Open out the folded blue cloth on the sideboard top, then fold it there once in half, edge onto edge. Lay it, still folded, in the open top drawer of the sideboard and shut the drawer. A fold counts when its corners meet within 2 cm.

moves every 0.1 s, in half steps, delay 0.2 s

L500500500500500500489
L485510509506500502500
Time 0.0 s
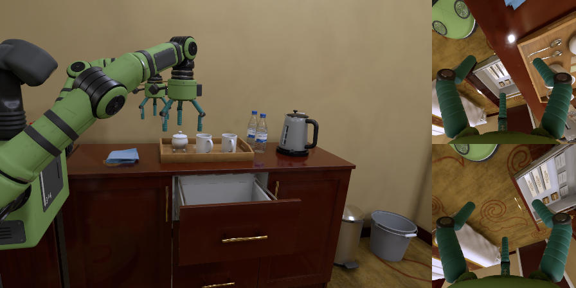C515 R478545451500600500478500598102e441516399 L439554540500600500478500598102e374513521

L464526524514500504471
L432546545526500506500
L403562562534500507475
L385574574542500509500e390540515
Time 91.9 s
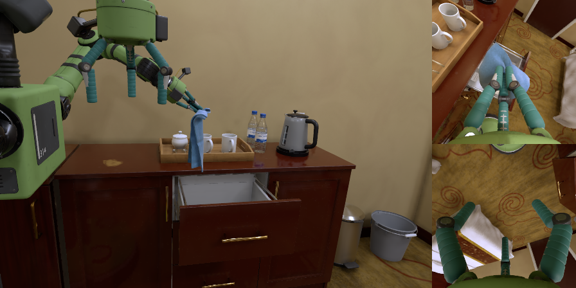C515 R468515361500600500478500598102e429489312 L487537507574558534568441455007e387485521

hold
hold
hold
hold
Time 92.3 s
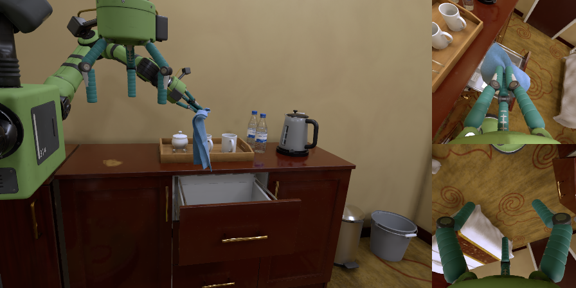C515 R468515361500600500478500598102e429489312 L487537507574558534568441455007e387485521

hold
hold
hold
hold
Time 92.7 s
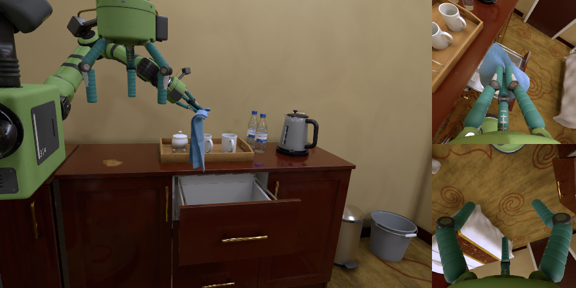C515 R468515361500600500478500598102e429489312 L487537507574558534568441455007e387485521

hold
hold
hold
hold
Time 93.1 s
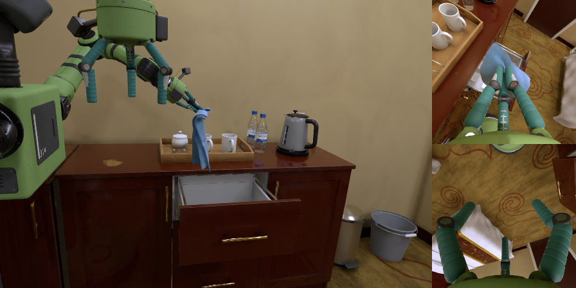C515 R468515361500600500478500598102e429489312 L487537507574558534568441455007e387485521

hold
hold
hold
hold
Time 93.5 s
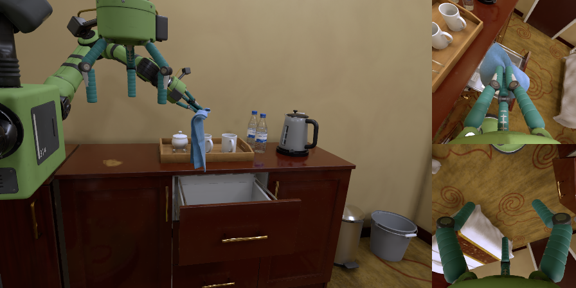C515 R468515361500600500478500598102e429489312 L487537507574558534568441455007e387485521

hold
hold
hold
hold
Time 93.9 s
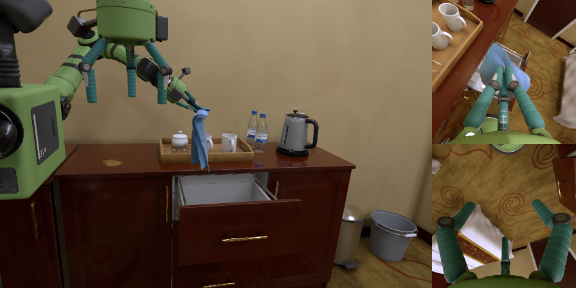C515 R468515361500600500478500598102e429489312 L487537507574558534568441455007e387485521

hold
hold
L499498502
L497496507
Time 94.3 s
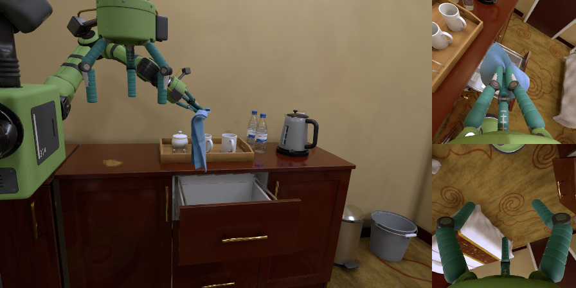C515 R468515361500600500478500598102e429489312 L487537507574558534568441455007e387485521

L492490518500502496500e476502505
L486484529499504491500e457502510
L478478538499506487500e438504513
L469476543498508484500e426510517
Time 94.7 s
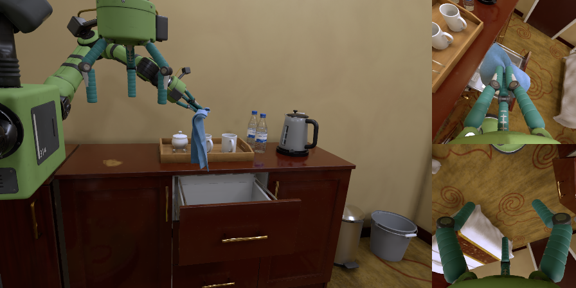C515 R468515361500600500478500598102e429489312 L486537507574558534567441455007e386485522

L465478544497512481500e415518521
L461482536495516481500e408526523
L460488524493518480500e410534523
L461492510493522480500e415542521
